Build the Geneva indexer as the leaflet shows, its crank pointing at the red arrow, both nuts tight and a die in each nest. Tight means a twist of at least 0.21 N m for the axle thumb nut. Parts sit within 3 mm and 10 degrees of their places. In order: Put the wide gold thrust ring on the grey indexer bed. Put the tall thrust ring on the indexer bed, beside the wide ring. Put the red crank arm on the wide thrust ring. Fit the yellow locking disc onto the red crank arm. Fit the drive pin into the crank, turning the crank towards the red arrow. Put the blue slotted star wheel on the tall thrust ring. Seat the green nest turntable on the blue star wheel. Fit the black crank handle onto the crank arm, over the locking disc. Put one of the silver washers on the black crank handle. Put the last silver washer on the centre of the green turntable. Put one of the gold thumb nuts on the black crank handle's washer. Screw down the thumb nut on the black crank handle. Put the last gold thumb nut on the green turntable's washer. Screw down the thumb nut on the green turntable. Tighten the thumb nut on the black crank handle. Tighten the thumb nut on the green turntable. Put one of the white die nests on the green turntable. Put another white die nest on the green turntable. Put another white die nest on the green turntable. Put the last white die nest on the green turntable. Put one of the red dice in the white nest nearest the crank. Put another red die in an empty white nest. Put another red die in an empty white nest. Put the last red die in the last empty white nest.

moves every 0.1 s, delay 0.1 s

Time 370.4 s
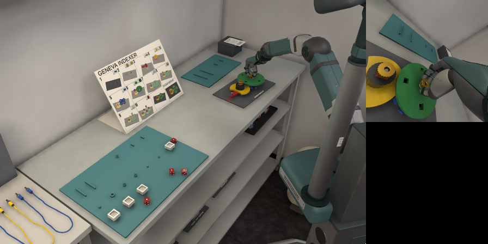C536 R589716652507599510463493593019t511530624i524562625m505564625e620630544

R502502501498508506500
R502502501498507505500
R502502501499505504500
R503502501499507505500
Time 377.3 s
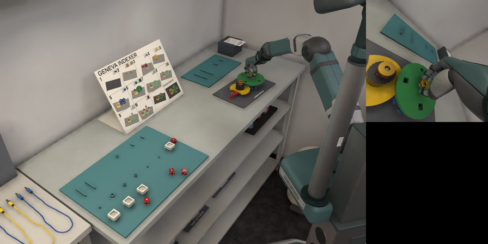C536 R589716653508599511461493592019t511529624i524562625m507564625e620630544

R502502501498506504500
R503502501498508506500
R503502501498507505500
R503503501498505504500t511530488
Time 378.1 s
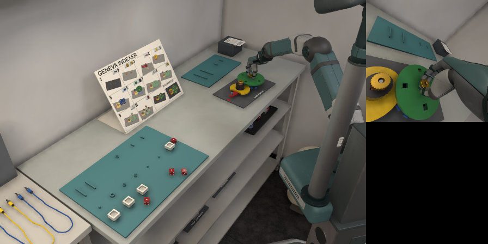C536 R589716653495600506479493598019t509529624i524562625m507564625e621630544

R503503500499507505500
R503502501499509507500t515529488i496486494
R502502501499507506500
R501502500499505504500
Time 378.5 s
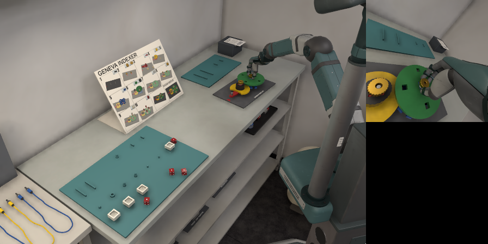C536 R589716653488599506489493599017t510531623i525563626m505563625e621630544

R501502500500506505500
R501502500500508507500t516528489i497483494
R501502500500507506500
R501502500499506505500
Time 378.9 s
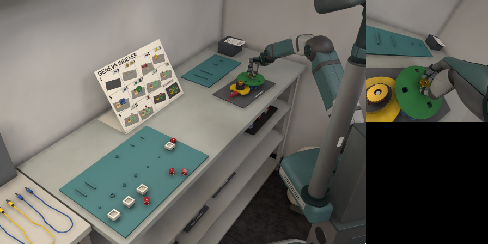C536 R589717653481598507498493600018t514530624i525562625m505563625e622629543

R502502500500507506500
R502502500500508507500
R503502500500507506500
R503502500500505504500
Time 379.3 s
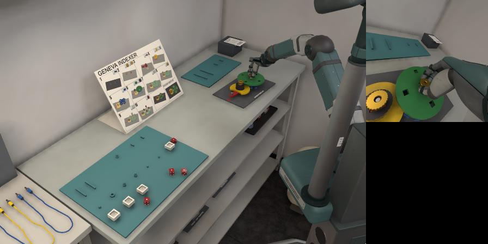C536 R589717653474596509508493599018t515530624i525562625m505564625e622629543

R502502500500503503500
hold
hold
R502500500
R502499500t509522492i496488495m500488495
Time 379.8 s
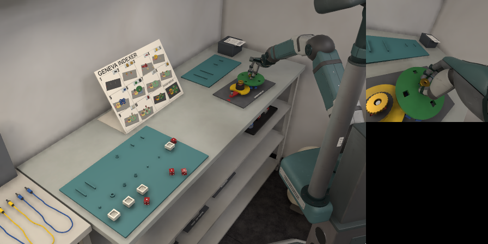C536 R589717652472595510511493599018t515530624i526562625m505564625e622628543

Rt503508498i499496499m500496499
Rt500499500i500501500m500501500
R502499501t501497500i501503500m500503500
Rt501495500i500505500m500504500
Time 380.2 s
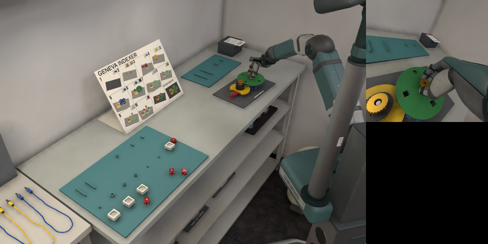C536 R589716652472595510511493599021t513529624i526563626m505565625e622628543

Rt502491500i500511499m500509500
R501499500500500500500i498508499m501506500
Rt501496500i498505500m501503500
Rt500500501
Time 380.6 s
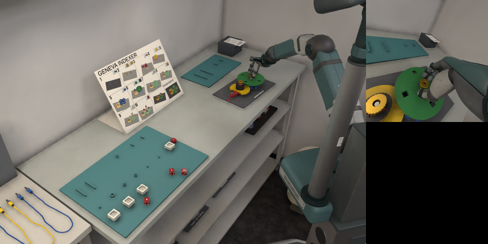C536 R590716653471595510512493599037t515521624i526572625m506573625e623628543

Ri499500500
Ri500499500
Rt500501500
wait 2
R499500500500497497500
R499500500500494494500
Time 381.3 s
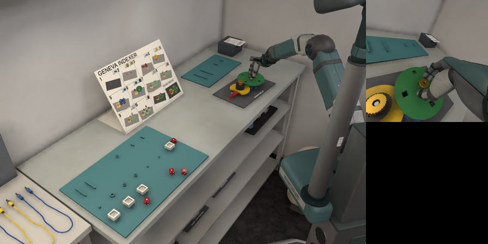C536 R590716653472595510512493599037t515521625i524573625m506573625e623628543

R498500500500490491500
R498499501500487489500
R498499501501486488500
R497499500501486488500
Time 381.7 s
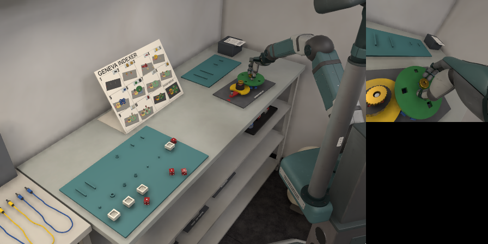C536 R590716653482598506497493600037t515521625i524573625m506573625e622629543

R497500499501486489500
R498500500502486489500
R498500500503486489500
R498500499504486489500
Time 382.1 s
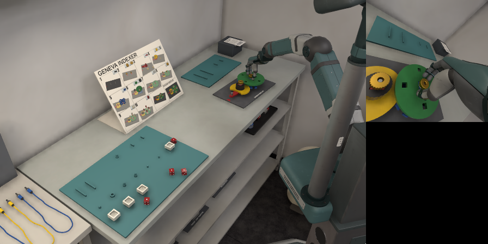C536 R589716653498600507476493597037t515521625i524573625m506573625e621630544

R498500499505486489500
R498500499505486489500
R499500499504489491500
R499500499503492494500
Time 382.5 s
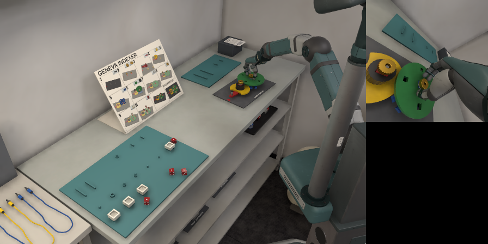C536 R589716653512598514455493589037t515521625i524573625m506573625e620630543

R499500499502495496500
R499500499501497498500
hold
R500500500
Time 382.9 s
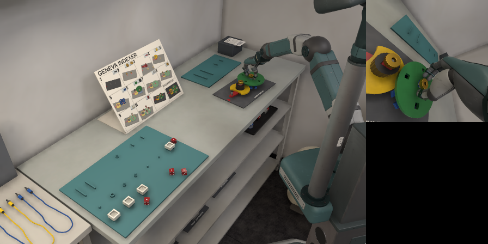C536 R589716652517597519447493584037t515521625i524573625m506573625e620629543

Rt500506500i500494500m500494500
Rt500512500i500488500m500488500
Rt500512500i500488500m500488500
Rt500503499i499499499m500499499
